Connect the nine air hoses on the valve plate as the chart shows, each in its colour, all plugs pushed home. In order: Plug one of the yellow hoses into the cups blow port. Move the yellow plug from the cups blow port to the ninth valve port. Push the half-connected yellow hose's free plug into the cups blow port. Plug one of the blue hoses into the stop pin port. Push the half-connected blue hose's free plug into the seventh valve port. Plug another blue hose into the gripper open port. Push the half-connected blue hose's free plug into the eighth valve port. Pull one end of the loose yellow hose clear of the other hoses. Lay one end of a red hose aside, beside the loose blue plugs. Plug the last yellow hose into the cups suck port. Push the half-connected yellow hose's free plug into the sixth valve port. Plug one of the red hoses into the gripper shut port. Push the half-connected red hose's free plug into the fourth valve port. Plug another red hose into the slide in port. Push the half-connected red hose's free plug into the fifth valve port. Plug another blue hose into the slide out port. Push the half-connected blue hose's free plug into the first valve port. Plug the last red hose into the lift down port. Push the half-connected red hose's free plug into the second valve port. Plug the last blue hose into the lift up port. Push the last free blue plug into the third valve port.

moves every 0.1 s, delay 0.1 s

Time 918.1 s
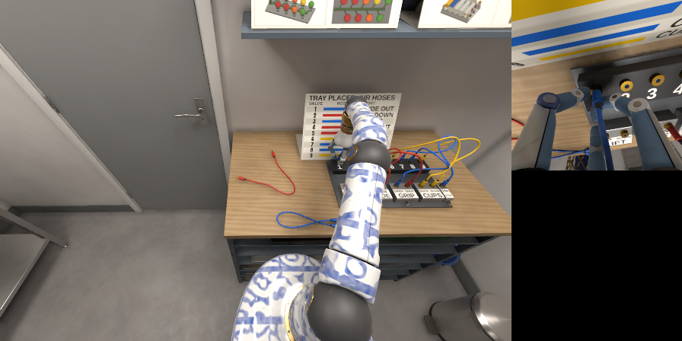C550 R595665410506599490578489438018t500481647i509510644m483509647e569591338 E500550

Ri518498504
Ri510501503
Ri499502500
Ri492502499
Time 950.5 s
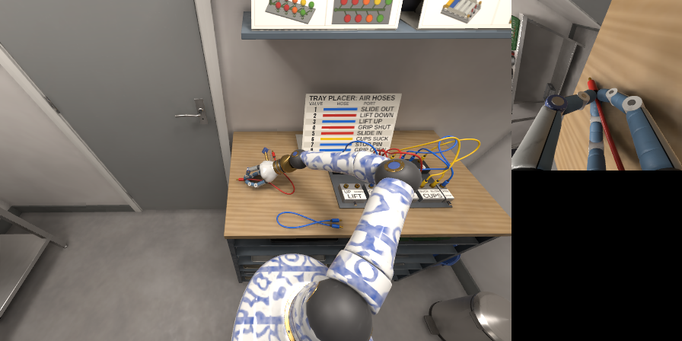C550 R493677391422562511562578493004t500491646i509505648m490506648e587599329 E500550

Rt500502501
Rt500500501
Rt500497501
Rt500494500
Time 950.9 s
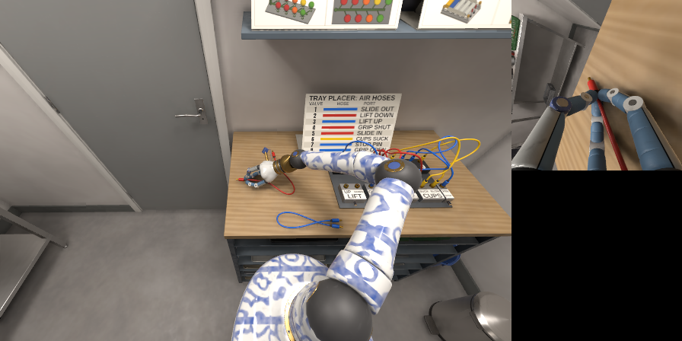C550 R493677391422562511562578493004t500493647i509506648m489507649e587599329 E500550

Rt500496499
Rt500496498
Rt500500499
Rt500501500
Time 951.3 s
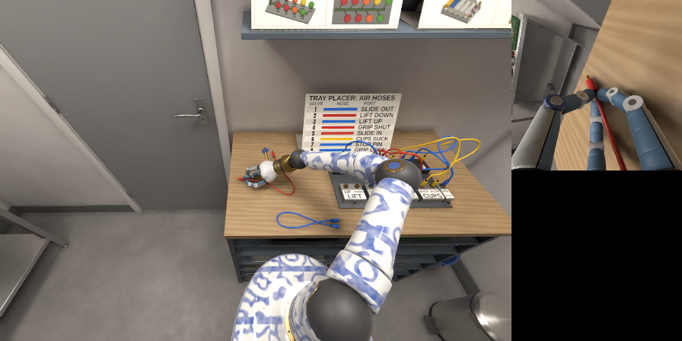C550 R493677391422562511562578493007t500488646i509504647m490505648e587599329 E500550

Rt500502501
R501492498500500498500t500502501
R503477496500499494500
R506465493500498491500
R507460492499498490500
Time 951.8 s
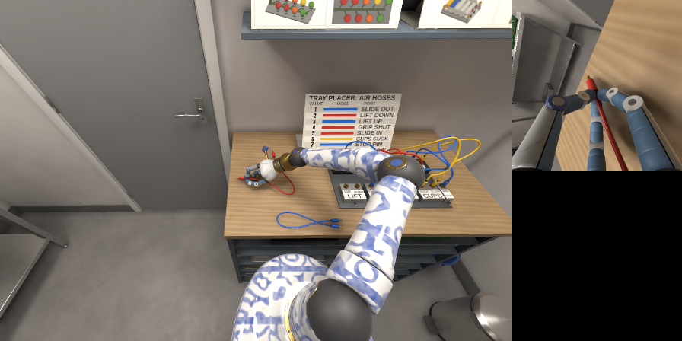C550 R494671390426566510566575494005t500490647i509504647m490506648e584587327 E500550

R506460493498498490500t500501499
R505461493498498490500e484458486
R504465493499498491500e486466486
R503473495499498493500t500502499e488475489
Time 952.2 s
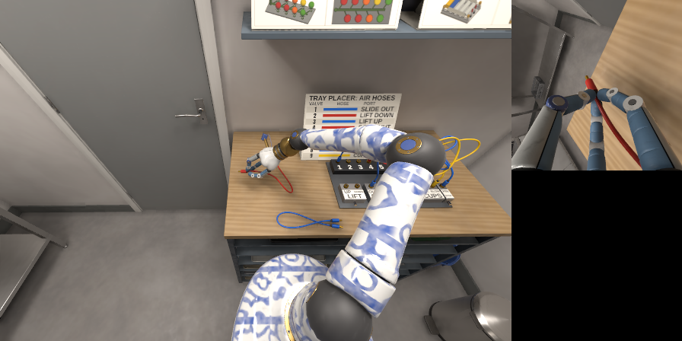C550 R497655386436576508576565495006t500490647i509505647m490506648e578569321 E500550

R502482497499498496500t500503499e490484493
R501492499e495493497
Rt500504499e499498499
hold
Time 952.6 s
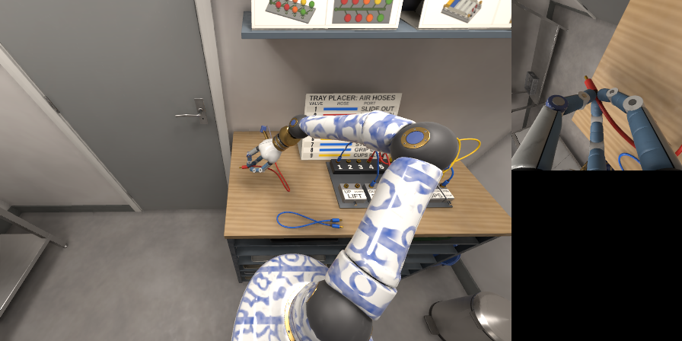C550 R497648385440580506579561496005t500490647i509505647m490506648e575564319 E500550

hold
hold
Rt500502498
hold
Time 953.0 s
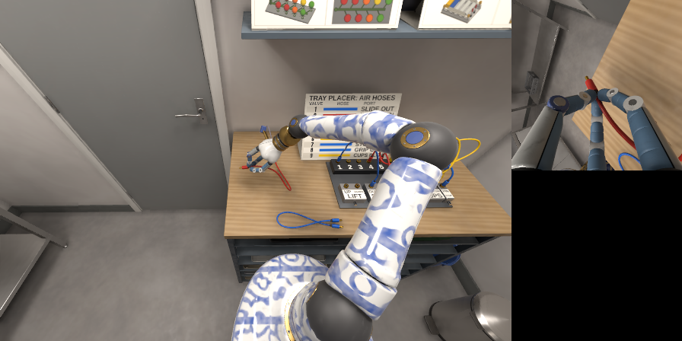C550 R497648385440579506579561496005t500491647i509505647m490506648e575564319 E500550

R501498499500499499500t500501498
R508488494501493497500t500500499
R516477489501485495500t500499500
R521470485501480494500t500500501
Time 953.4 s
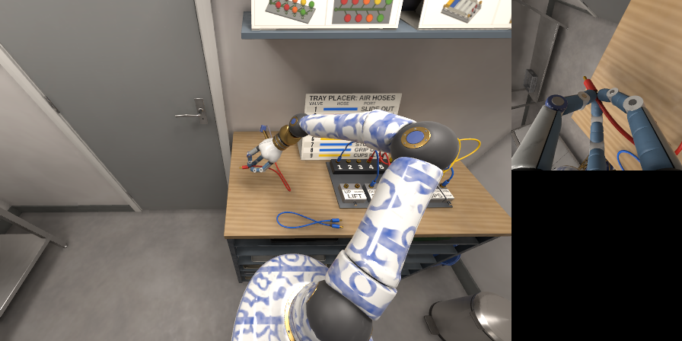C550 R499645384441581502581558502005t500490646i509505647m490506648e575562317 E500550

R520468484501478495500t500501501e503493491
R519468485501478496500t500503500e503496494
R519468486500478496500t500503501e501498497
R519470487500478497500t500502501
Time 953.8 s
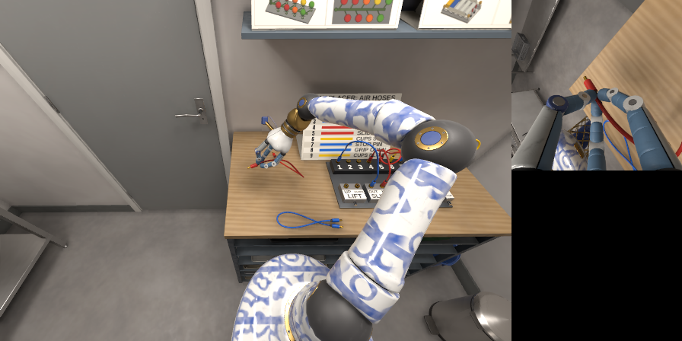C550 R507632377449585488580552528005t500491646i509505648m490506648e576559314 E500550

R519472488500477497500t500501501
R519475489501477497500t500498500
R519478489503477497500t500496499
R519480490504477497500t500497498
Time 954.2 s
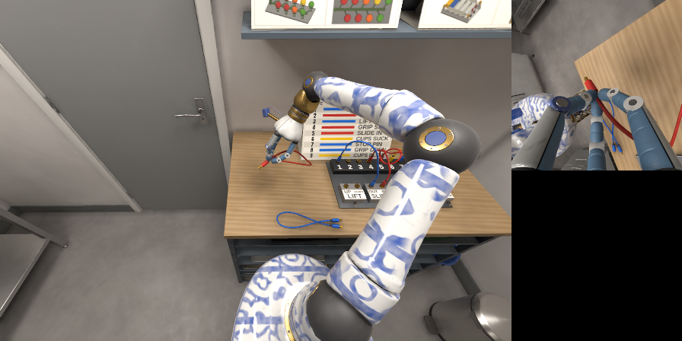C550 R515621372459587475569548554005t500491647i510506648m490506648e576558313 E500550

R520482491505477496500t500497498
R519485492505477496500e500499499
R519487492505477496500t500499500
R500500500500500500500t500501502
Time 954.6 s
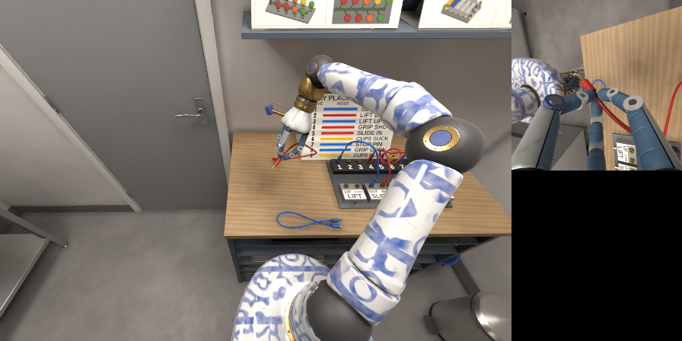C550 R523614368472591470550540577007t500489645i510505648m490505648e576556312 E500550

Rt500505501
Rt500505501
Rt500505500
Rt500504500
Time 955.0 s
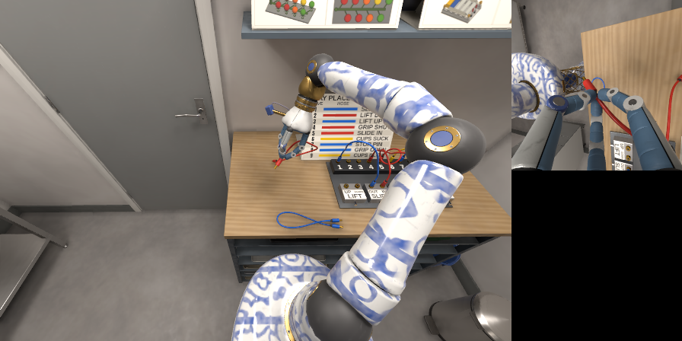C550 R522615368470591471553541574005t500491647i510505648m490506648e575557312 E500550

Rt500502500
R504497498501495499500t500500499
R510494495502488498500t500497498
R515491494503482497500t500496498
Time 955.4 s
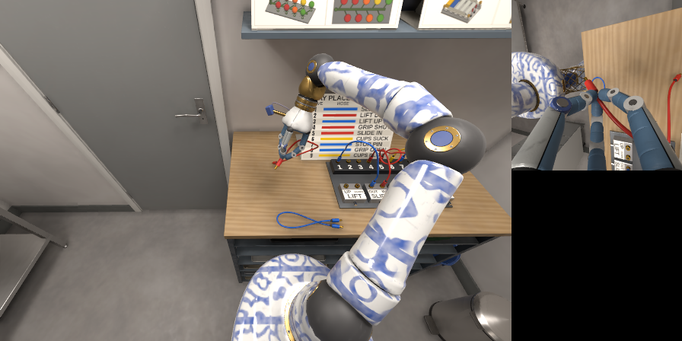C550 R523614368472591470549540577005t500492647i510506648m490506648e575556311 E500550

R518489494503479497500t500497498
R519488494503478497500t500497499
R520488493503477497500t500498501e502498497
R498501500500502500500t500502502
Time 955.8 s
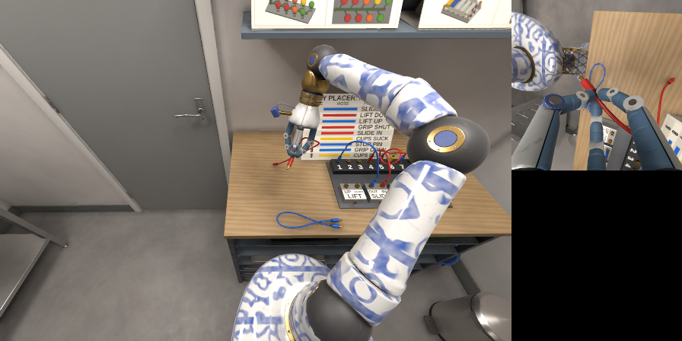C550 R530609365485594468525535590007t500488645i510505648m490505648e575555310 E500550

Rt500505501
Rt500505501
R500499500t500505501
hold
